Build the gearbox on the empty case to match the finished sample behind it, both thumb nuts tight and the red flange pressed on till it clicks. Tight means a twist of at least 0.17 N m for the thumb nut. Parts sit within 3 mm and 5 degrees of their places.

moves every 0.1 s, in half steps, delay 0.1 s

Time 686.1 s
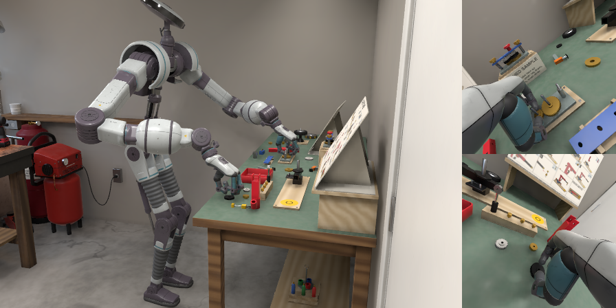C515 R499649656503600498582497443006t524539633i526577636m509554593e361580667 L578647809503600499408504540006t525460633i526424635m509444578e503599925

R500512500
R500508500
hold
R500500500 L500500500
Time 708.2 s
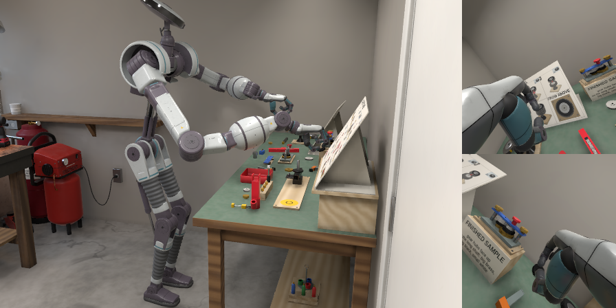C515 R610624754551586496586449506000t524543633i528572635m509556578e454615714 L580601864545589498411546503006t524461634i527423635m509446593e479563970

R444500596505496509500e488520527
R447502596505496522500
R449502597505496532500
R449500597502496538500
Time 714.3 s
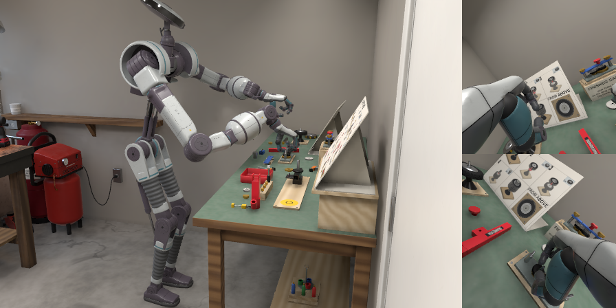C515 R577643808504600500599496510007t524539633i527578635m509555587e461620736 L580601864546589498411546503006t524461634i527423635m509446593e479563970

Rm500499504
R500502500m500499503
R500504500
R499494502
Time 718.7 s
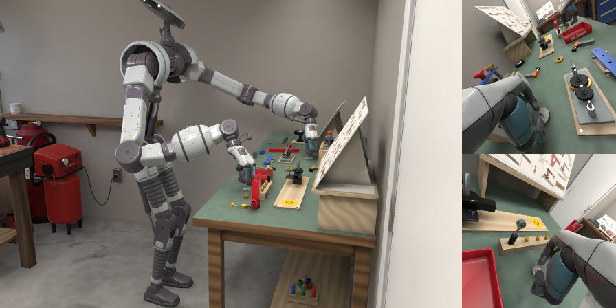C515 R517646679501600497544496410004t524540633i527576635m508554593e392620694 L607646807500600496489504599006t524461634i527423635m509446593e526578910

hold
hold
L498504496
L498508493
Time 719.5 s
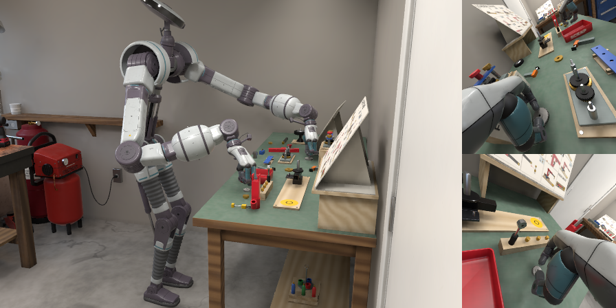C515 R517646679501600497544496410004t524540633i527576635m508554593e392620694 L607648806501600497489503599006t524461634i527423635m509446593e526579909

L500512500
L501512498
L500512500
L500500500
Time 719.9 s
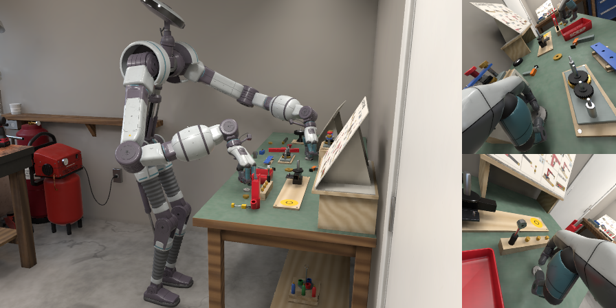C515 R517646679501600497544496410004t524540633i527576635m508554593e392620694 L607650806501600497489503599006t524461633i527423635m509446593e526580909

Li499499500
hold
hold
hold
hold
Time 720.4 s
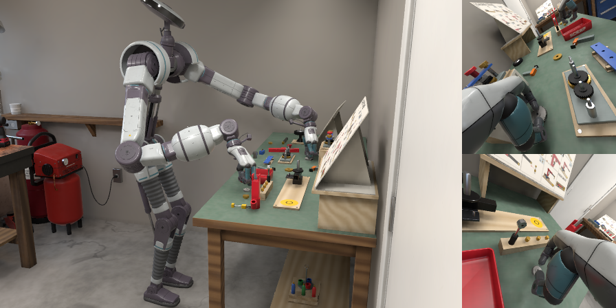C515 R517646679501600497544496410004t524540633i527576635m508554593e392620694 L607650806501600497489503599007t525461634i526422635m509446593e526580909

Lt499499499i500501500
Lt500495499i501504500
Lt500495500i501505500
Li500505500
Lt500497500i500505500
Lt500501500i501505500
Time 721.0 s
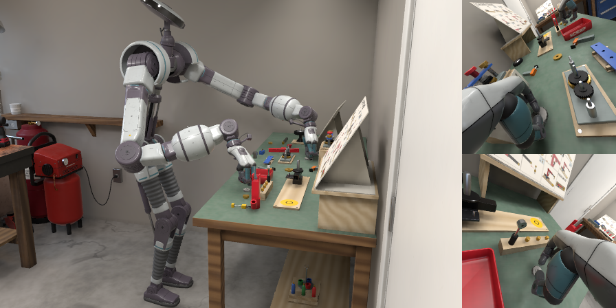C515 R517646679501600497544496410004t524540633i527576635m508554593e392620694 L607650806501600497489503599000t524456633i527427635m509446593e525580909

L500502500t500499498i500502498m500500499
Lt501494496i501505496m500500496
Lt501489495i501507495
Lt501490496m500500496
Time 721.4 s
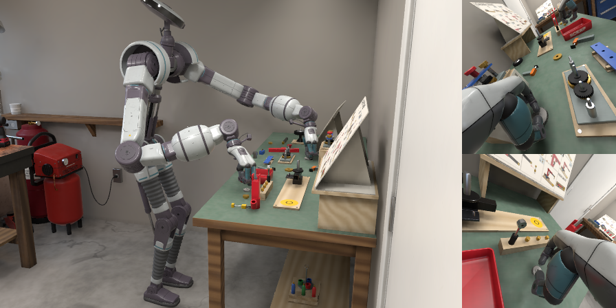C515 R517646679501600497544496410004t524540633i527576635m508554593e392620694 L607650806501600497489503599000t524457633i527428635m509445590e525580909

Lt501489496i502509496m500500496
Lm500500496
Lt501490495m500500496
hold
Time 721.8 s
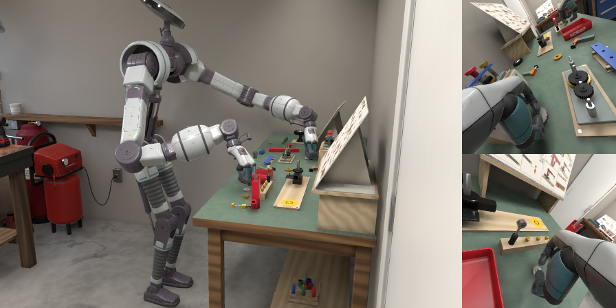C515 R517646679501600497544496410004t524540633i527576635m508554593e392620694 L607650806501600497489503599000t524456633i528428635m509445585e526580909

Li501510495m500500496
L500500500
L500480500500496500500m500500496
L498454499498492499500
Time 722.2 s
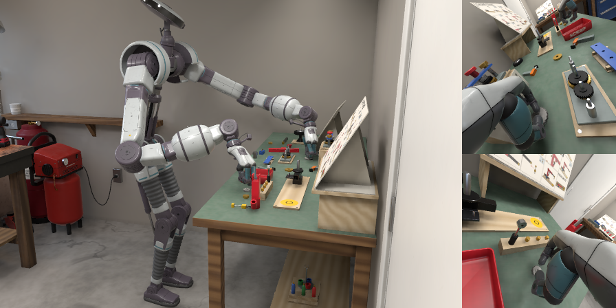C515 R517646679501600497544496410004t524540633i527576635m508554593e392620694 L607650806501600497489503599000t524457633i527428635m509445581e525580909

L497436500498482493500
L493438502495470491500
L486444504493464489500
L482444503493464489500
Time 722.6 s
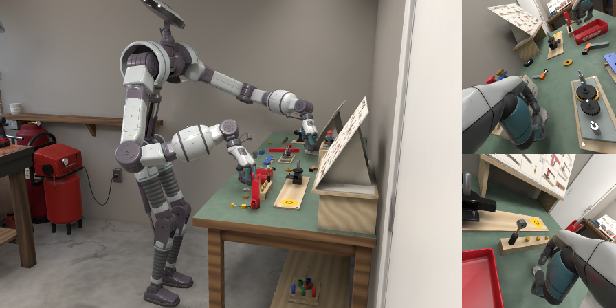C515 R517646679501600497544496410004t524540633i527576635m508554593e392620694 L606638806506600495473506596000t524457633i527428635m509445579e524576916

L475446503492464491500
L467450502492462491500
L456460503492462494500
L449466502493462499500e475504537
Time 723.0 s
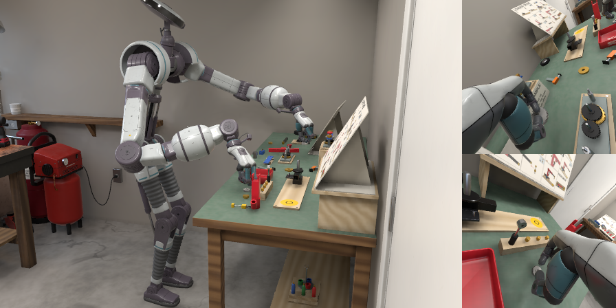C515 R517647679501600497544496410004t524540633i527576635m508554593e392620694 L601627807514599493450513585000t524457633i527428635m509445579e520573927

L447480505495462506500
L445490504498462509500
L443502503501462511500
L443508503501462511500
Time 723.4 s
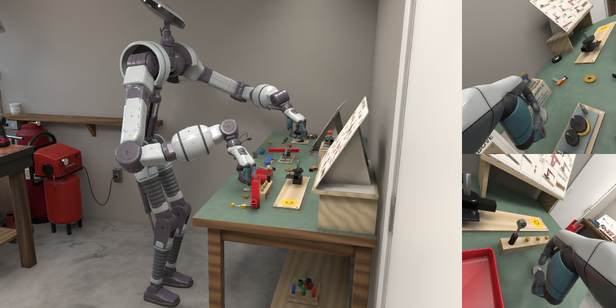C515 R517646679501600497544496410004t524540633i527576635m508554593e392620694 L589623808512599494428513568000t524457633i527428635m509445579e515575933

L448520504503462513500
L453532503503462513500
L467542502504470511500e495526481
L480550499504478508500e497524482
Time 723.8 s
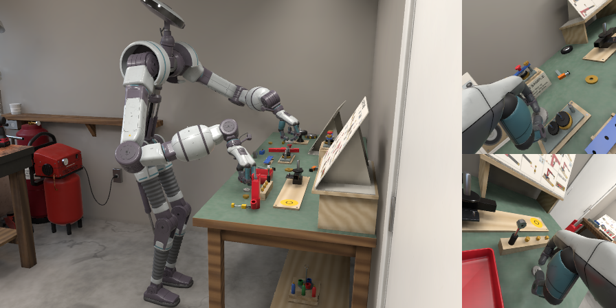C515 R517646679501600497544496410004t524540633i527576635m508554593e392620694 L579628808505600496412507547000t524457633i527428635m509445579e512581932

L494536501
L498520499502496501500
hold
hold
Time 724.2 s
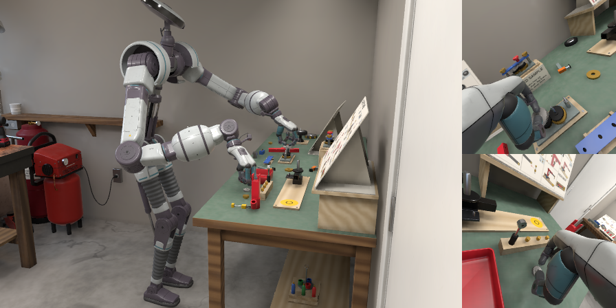C515 R517646679501600497544496410004t524540633i527576635m508554593e392620694 L578634808503600498409504540000t524457633i527428635m509445579e512585929

L499500502502500501500
hold
L501502498
L501506498
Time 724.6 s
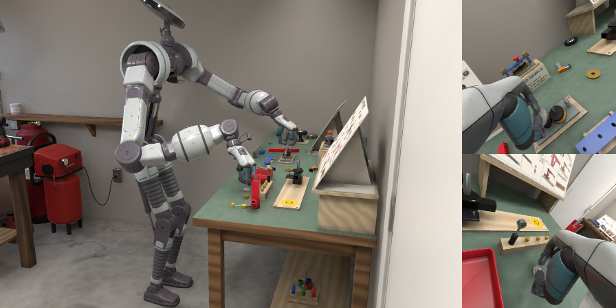C515 R517646679501600497544496410004t524540633i527576635m508554593e392620694 L577634809503600499409503540000t524457633i527428635m509445579e512585929

L501508498
L501508498
L500508500
L500506500
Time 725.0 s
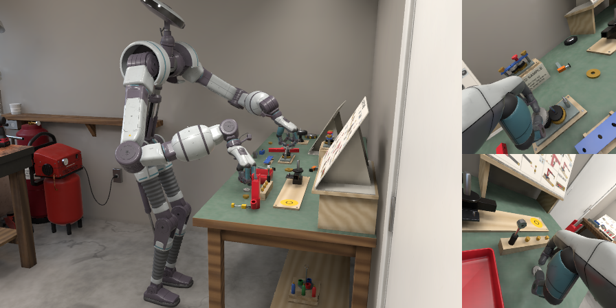C515 R517646679501600497544496410004t524540633i527576635m508554593e392620694 L578635808503600499409503540000t524457633i527428635m509445579e512585929

L502506501
L500508500
L500508500
L500508500
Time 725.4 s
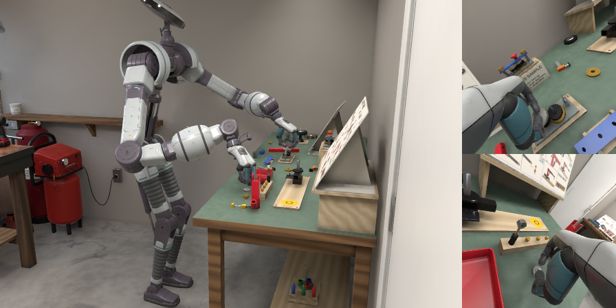C515 R517646679501600497544496410004t524540633i527576635m508554593e392620694 L578637808503600499409503540000t524457633i527428635m509445579e511586928

L500508500
L500510500
L500510500
L500512500
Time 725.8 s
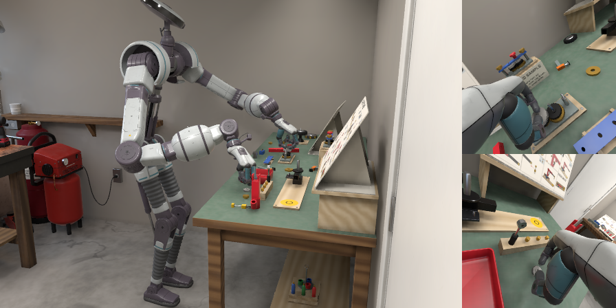C515 R517646679501600497544496410004t524540633i527576635m508554593e392620694 L578638808503600499409503540000t524457633i527428635m509445579e511587928

L500514500
L500514500
L500510500
hold
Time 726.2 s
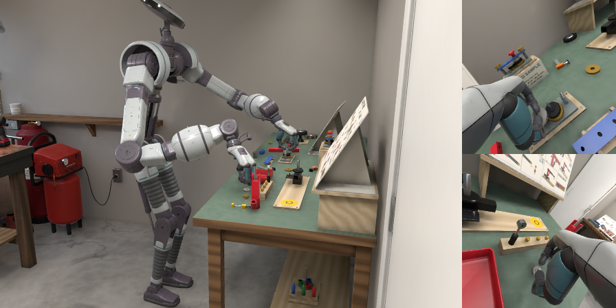C515 R517646679501600497544496410004t524540633i527576635m508554593e392620694 L578640808503600498409503540000t524457633i527428635m509445579e510587928

hold
hold
L501502498500500500500
L500500500
hold
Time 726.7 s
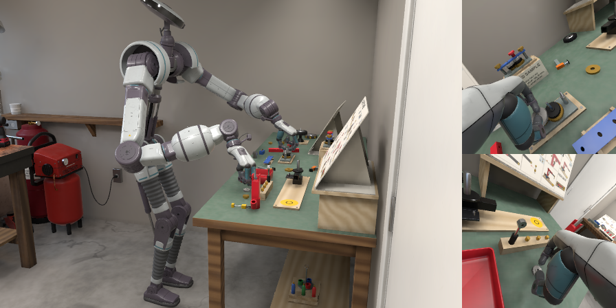C515 R517647679501600497544496410004t524540633i527576635m508554593e392620694 L578640808503600498409503540000t524457633i527429635m509445579e510588928

R500500500
hold
L500502500
hold
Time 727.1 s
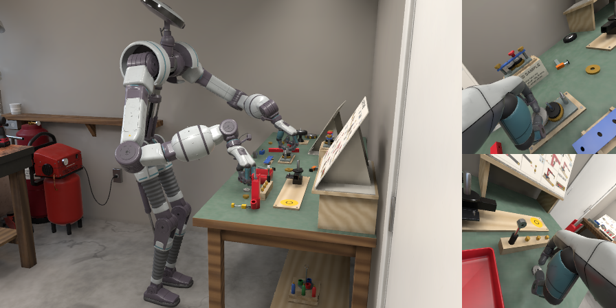C515 R517647679501600497544496410004t524540633i527576635m508554593e392620694 L578640808503600498409503540000t524457633i527429635m509445579e510588928

R500504497
R499508494
R499510494
R499510494
R500510497
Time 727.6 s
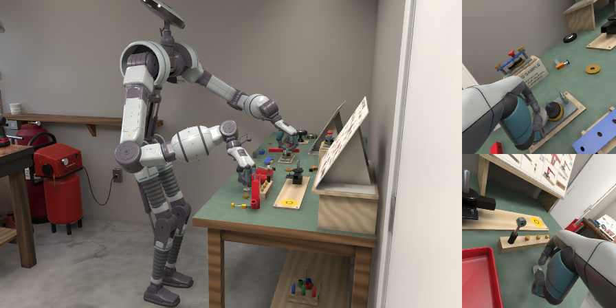C515 R517648678501600497544496410004t524540633i527576635m508554593e392620694 L578640808503600498409503540000t524457633i527428635m509445579e510588928

R501512498
R500512500
R500512500
R500512500
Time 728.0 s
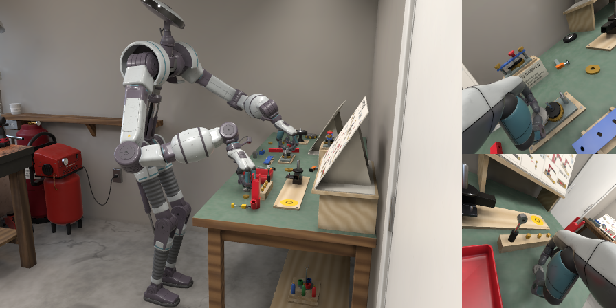C515 R517650678501600497544496410004t524540633i527576635m508554593e391620694 L578640808503600498409503540000t524457633i527428635m509445579e510588928

R500512500
R500500500 L500500500
Ri499500501
hold
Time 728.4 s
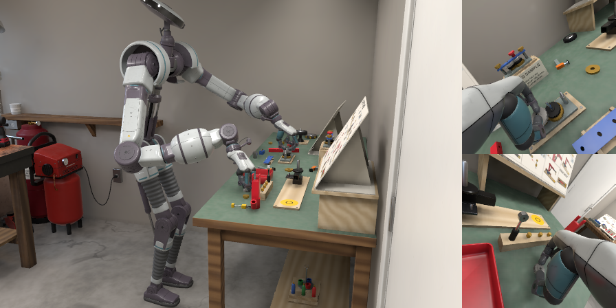C515 R517651678502600497544496410004t524541633i527576635m508554593e391621695 L578640808503600498409503540000t524457633i527428635m509445579e510588928

hold
hold
Ri500501500
hold
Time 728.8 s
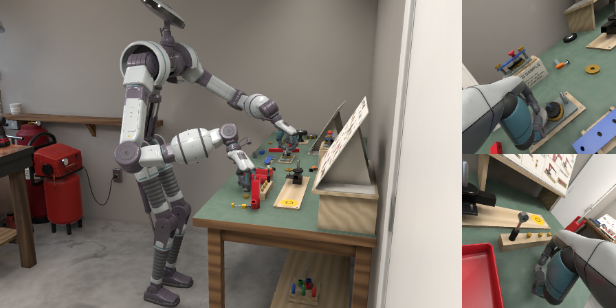C515 R517651678502600497544496410004t524540633i526576635m508554593e391621695 L578640808503600498409503540000t524457633i527429635m509445579e510588928

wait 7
Ri499500501
hold
Rt500501500i500499501 Lt502492496i502507496m500499500
Rt500505500i501496500 Lt501497499i501503499
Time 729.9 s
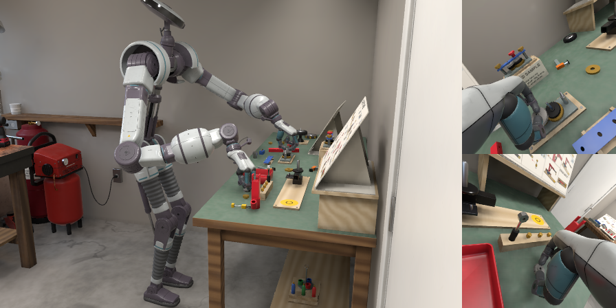C515 R517651678502600496544496410004t524540633i526576636m508554593e391621695 L578640808503600498409503540000t524457633i527429635m509445579e510588928

Ri501495500 Lt500501500i500499500m500501500
Rt500504500i501495500 Lm500501500
R500502500t500498500i500498500
Rt500502498i500497498m501500499 Lt500503500i499496500m500500504
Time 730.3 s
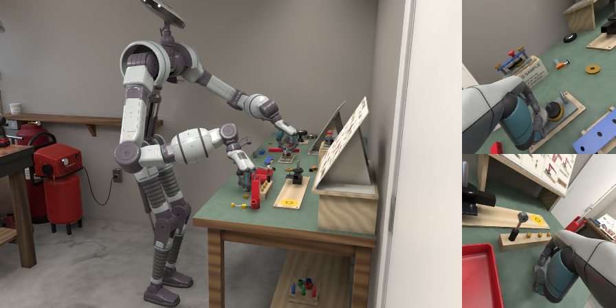C515 R517651678502600496544496410000t524544634i527572636m508554593e391621695 L578640808503600498409503540001t524458633i527428635m509446579e510588928

Rt501507496i501494496m501500496 Lt500503500i499495500m500500507
Rt501511495i501491495 Lm500500507
Rm500500496 Lm500500507
R500502500m500500496 Lm500500505
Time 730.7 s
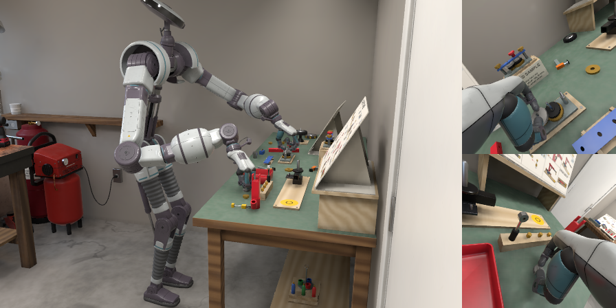C515 R517651678501600497544496410000t524543633i527572635m509554589e391621695 L578640808503600498409503540005t524460633i526423635m509446586e510588928

Ri502490495m500500496 Lm500500505
Rm500500496
Lm500500502
Rm500500496
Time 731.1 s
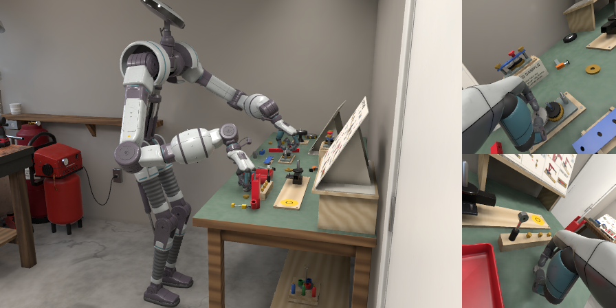C515 R517651678501600497544496410000t524543633i527572635m509554584e391621695 L578640808503600498409503540006t524461633i526423635m509446592e510588928

Lm500500501
Rm500500497
Rm500501498
hold
hold
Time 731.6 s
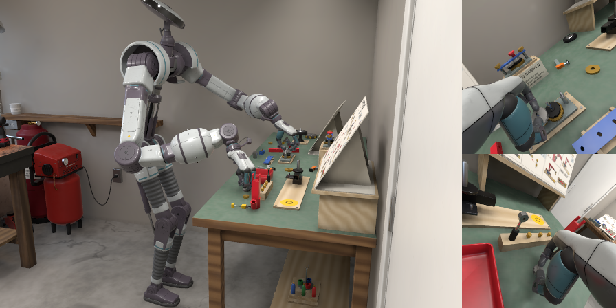C515 R517651678501600497544496410000t524543633i527572635m509555580e391621695 L578640808503600498409503540006t524461633i526423635m509446593e510588928

R500472503498498499500 L500478500
R502440507498494496500 L500454500t500502500i500498500
R509410520493486489500 L502430501498498493500t500505500i500495500
R514408540489478485500e493480476 L498424506496494486500t500507500i499494500
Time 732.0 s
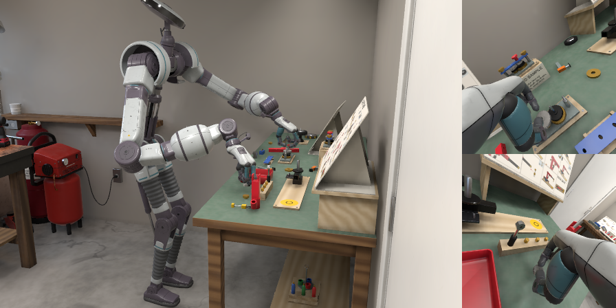C515 R518643679504600495547494412000t524543633i527572635m509555579e391620694 L578634808504600498409504540007t524462633i526422635m509446593e511586929

R523418563486472483500e496486483 L496414515494490479500t500505500i499495500
R534434582487472481500e505498497 L497406523492488475500
R541458595488472480500e511510512 L498410540492486475500
R544476601488472480500e510516519 L498418556495484478500
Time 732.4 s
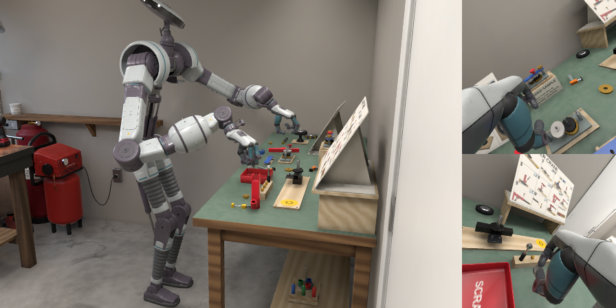C515 R523627692518598488561479423000t524543634i527571635m509555579e391617691 L578616811519598494408520533016t524467633i525416635m509446593e510582933

R546488605489472478500e508522525 L502430574497484485500
R545496606489472478500e508524528 L503446588499484492500
R543502605491472480500e509524530 L504468599499484494500
R545502606491472480500e512522530 L504480602499484494500
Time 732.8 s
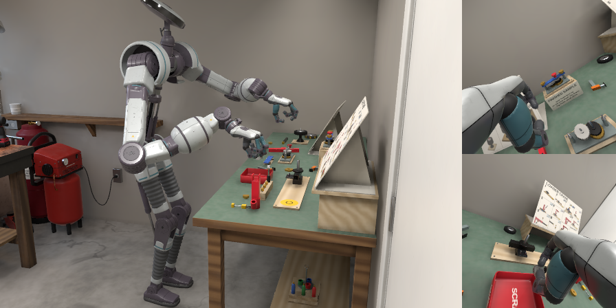C515 R533625713534593484570464438000t524543634i527571635m509555579e394621695 L578603827529595494407530522016t524468633i525416635m509446593e505576945

R547500603494472485500e524518527 L505490605500484490500
R547504603498472493500e539516525 L501500607499484486500
R550502600498472499500e552512522 L503502603497486485500
R550502603499472502500e560508521 L502502595497486485500
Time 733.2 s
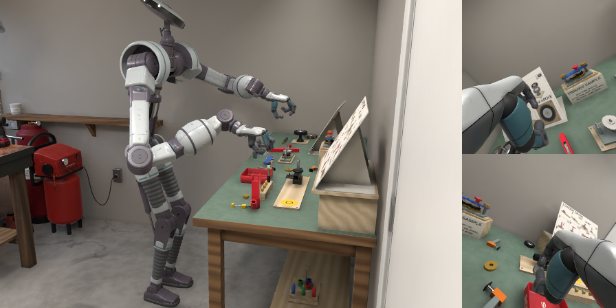C515 R543624735544589488577456454000t524543634i527571635m509555579e400625701 L579600849538593497408538511016t524468633i525416635m509446593e494566960

R551500602501472508500e579502521 L502502579497488487500
R553500600500472518500e596498522 L500504560498492490500
R554500598501472524500e606492525 L502502533499496494500
R555498600501472524500e611486529 L501500511500498497500
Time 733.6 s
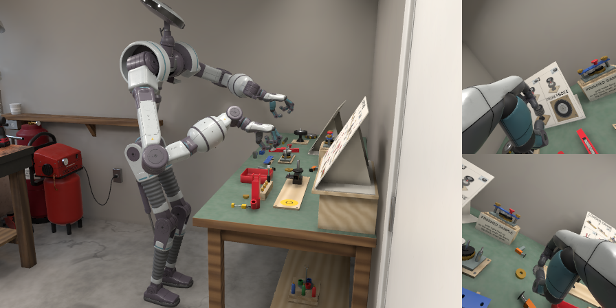C515 R553624756538592495588462471000t524543634i527571635m509555579e415626706 L580601864545589498411545504016t524468633i525416635m509446593e483556971

R554500601501472524500e610482536
R553500603498472524500e611480542
R553498603498472524500e611474547
R553502603498474524500e606472553
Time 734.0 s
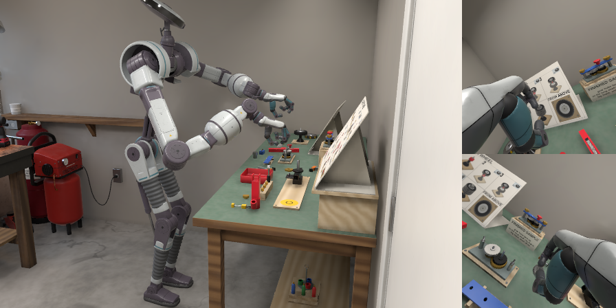C515 R564625777523597500597477490000t524543634i527571635m509555579e438623714 L580601864546589498411546503016t524468633i525416635m509446593e483555971

R552508597498474524500
R547514588498476522500
R533528561499482517500t502511494i501491496m500501499
R518534535500490510500
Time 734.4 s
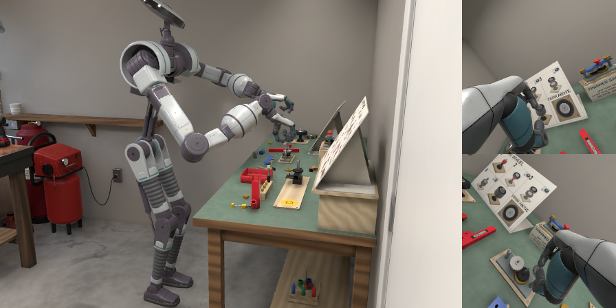C515 R573627797506600500600494507000t524543634i527571635m509555579e458617725 L580601864546589499411546503016t524468633i525416635m509446593e483555971

R505526512502496504500
R500510503
hold
hold
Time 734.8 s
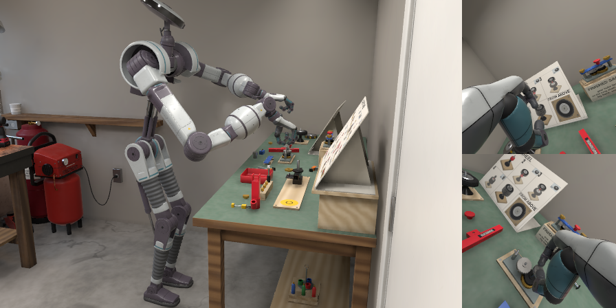C515 R574631800503600501599497510000t524543633i527572636m509556579e462617729 L580600864546589498411546503016t524468633i525416635m509446593e483555971

hold
R503504500
R504506498
R501508498
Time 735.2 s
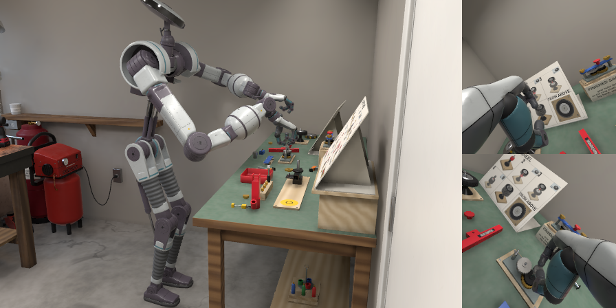C515 R575632800503600501599497510000t524543633i527572636m509556579e461617729 L580601864546589498411546503016t524468633i525416635m509446593e483555971

R500506500
R500508500
R500508500
R500508500
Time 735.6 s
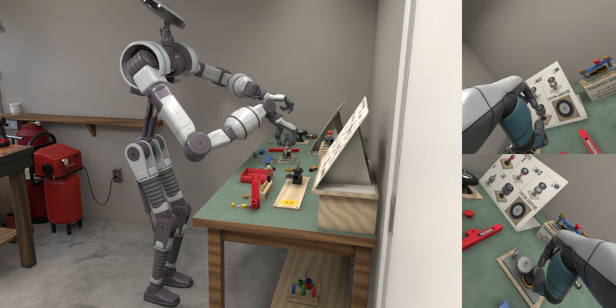C515 R575633799503600501599497510000t524543633i527572636m509556579e461617729 L580601864546589498411546503016t524468633i525416635m509446593e483555971

R500508500
R500508500
R500508500
R500510500
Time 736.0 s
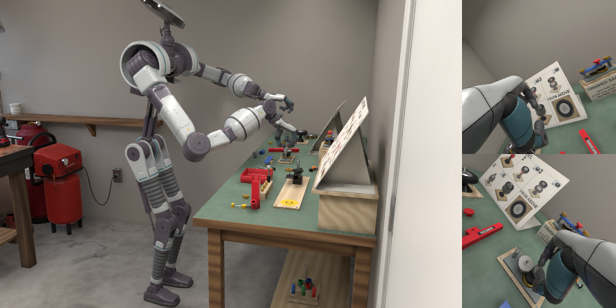C515 R575635799503600501599497510000t524543633i527572636m509556579e460618729 L580601864546589498411546503016t524468633i525416635m509446593e483555971

R500512500
R500512500
R500510500
R500512500
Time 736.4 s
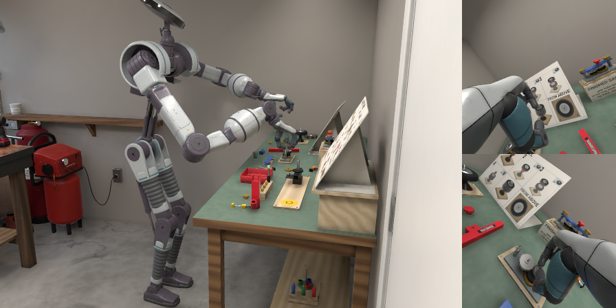C515 R575637799503600501599497510000t524543633i527572636m509556579e460618729 L580601864546589498411546503016t524468633i525416635m509446593e483555971

R500514500
R500512500
R500510500
R500512500
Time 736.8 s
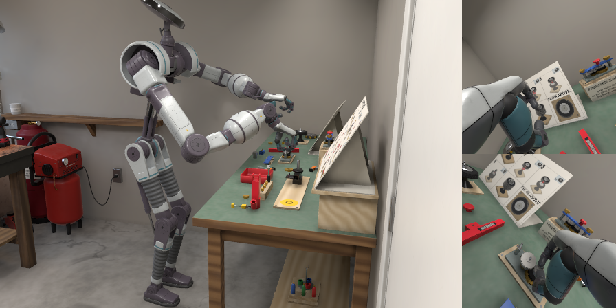C515 R575640799503600501599497510000t524543633i527572636m509556579e458619729 L580601864546589498411546503016t524468633i525416635m509446593e483555971

R500512500
R500508500
hold
hold
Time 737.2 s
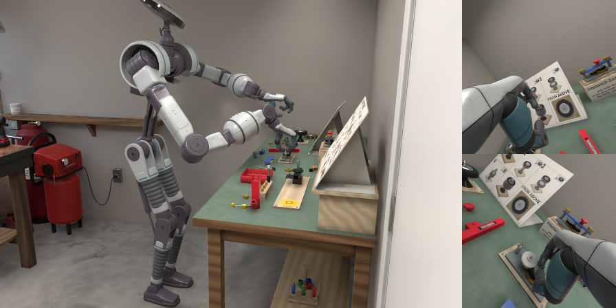C515 R575640799504600501599496510000t524543633i527572635m509556579e458619729 L580601864546589498411546503016t524468633i525416635m509446593e482555971

hold
R500502500500500500500
hold
hold
hold
